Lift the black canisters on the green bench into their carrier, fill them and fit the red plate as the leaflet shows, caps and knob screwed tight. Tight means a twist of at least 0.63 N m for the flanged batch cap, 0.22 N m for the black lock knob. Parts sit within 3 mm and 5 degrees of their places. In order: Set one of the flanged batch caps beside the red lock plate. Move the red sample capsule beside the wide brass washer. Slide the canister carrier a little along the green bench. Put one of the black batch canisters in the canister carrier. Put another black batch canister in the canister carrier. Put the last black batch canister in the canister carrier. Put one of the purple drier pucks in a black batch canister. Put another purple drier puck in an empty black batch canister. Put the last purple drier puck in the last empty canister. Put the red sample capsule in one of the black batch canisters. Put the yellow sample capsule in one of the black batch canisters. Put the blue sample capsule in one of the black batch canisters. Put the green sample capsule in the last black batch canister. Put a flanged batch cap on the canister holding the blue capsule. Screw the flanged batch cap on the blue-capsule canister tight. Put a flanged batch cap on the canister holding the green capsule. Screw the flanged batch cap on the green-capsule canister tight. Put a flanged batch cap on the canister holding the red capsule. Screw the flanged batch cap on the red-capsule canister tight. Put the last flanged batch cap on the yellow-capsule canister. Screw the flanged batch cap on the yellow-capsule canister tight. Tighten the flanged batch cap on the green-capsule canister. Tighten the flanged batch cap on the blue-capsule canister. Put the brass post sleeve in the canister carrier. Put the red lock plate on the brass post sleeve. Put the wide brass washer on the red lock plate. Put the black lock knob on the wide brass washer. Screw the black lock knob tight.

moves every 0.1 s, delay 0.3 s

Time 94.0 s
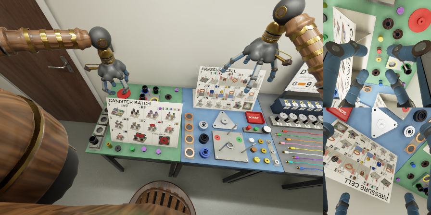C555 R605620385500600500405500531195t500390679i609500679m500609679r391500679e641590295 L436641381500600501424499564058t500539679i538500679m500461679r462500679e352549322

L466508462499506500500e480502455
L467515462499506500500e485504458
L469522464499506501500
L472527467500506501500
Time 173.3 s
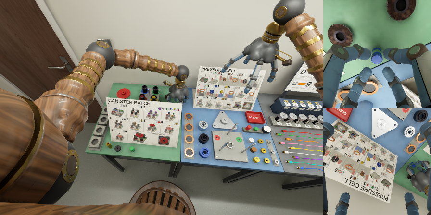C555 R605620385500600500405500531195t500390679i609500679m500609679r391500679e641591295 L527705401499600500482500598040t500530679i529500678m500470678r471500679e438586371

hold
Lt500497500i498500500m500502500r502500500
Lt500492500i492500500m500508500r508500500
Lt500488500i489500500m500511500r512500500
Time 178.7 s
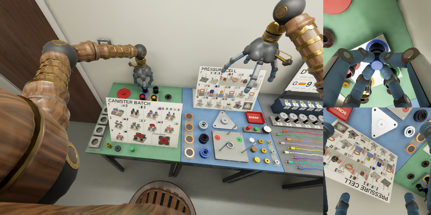C555 R605620384500600500405500531195t500390679i609500679m500609679r391500679e641591295 L467693437500600500482500598020t500519678i520500678m500480678r481501678e404580364

Lt500498499i497500498m500503498r503500498
Lt500501500i501500500m500499500r499500500
Lt500501500i501500500m500499500r499500500
Lt500502500i502500500m500498500r498500500
Lt500502500i502500500m500498500r498500500
Lt500502500i502500500m500498500r498500500
Lt500502500i502500500m500498500r497500500
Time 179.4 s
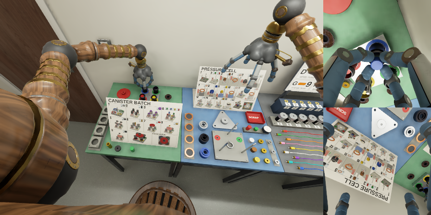C555 R605620385500600500405500531195t500390679i609500679m500609679r391500679e641591295 L467693437500600500482500598023t500521678i522500678m500478679r479501678e404580364

Lt500503500i503500500m500497500r497500500
L500496499t500506500i506500500m500494500r494499500e507499503
L500494499i505500501
L500492498
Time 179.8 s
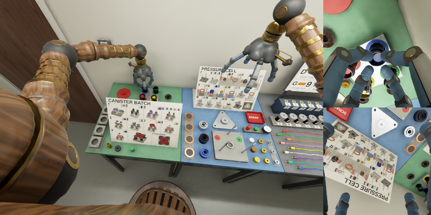C555 R605620385500600500405500531195t500390679i609500679m500609679r391500679e641591295 L467693437500600500482500598028t500524678i524500678m500476678r476501678e404580364

L500491498r498500501
L500493499i501500500
hold
hold
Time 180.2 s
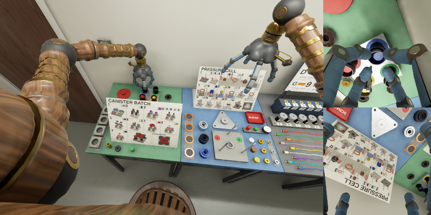C555 R605621385500600500405500531195t500390679i609500679m500609679r391500679e641591295 L467691437500600500482500598039t500529678i529500679m500471678r471500678e403577364

L493502498
L486504497
L483505496
L485505496
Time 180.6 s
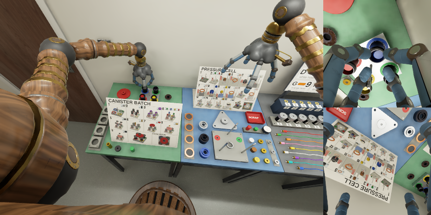C555 R605620385500600500405500531195t500390679i609500679m500609679r391500679e641591295 L467691437500600500482500598039t500529678i530500679m500470678r470500679e403578364

L491508497e502506500
L498510498e506507501
L502508499e507508501
L502504499e506506501
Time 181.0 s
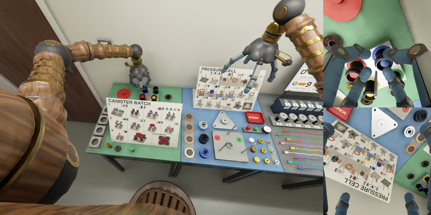C555 R605620385500600500405500531195t500390679i609500679m500609679r391500679e641591295 L460694436500600500482500598039t500529678i530500679m500470678r470500679e399579362

Le507504502
L499501498
L498501497r497500501
L497501496
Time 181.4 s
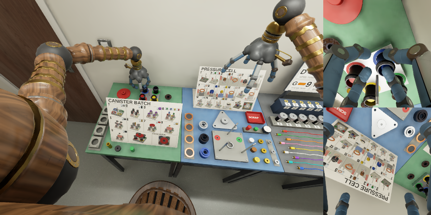C555 R605620385500600500405500531195t500390679i609500679m500609679r391500679e641590295 L460696436500600500482500598039t500529678i530500679m500470678r472500678e399580362

hold
L499501497500500500500r496499502
L499499497
L499497498
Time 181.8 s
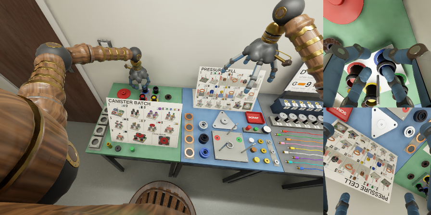C555 R605621385500600500405500531195t500390679i609500679m500609679r391500679e641591295 L459697436500600500482500598039t500529678i530500679m500470678r472501678e399580362

L500491498r497499502
L503484499
L516484502r501500499
L528490505r502500499e527498512
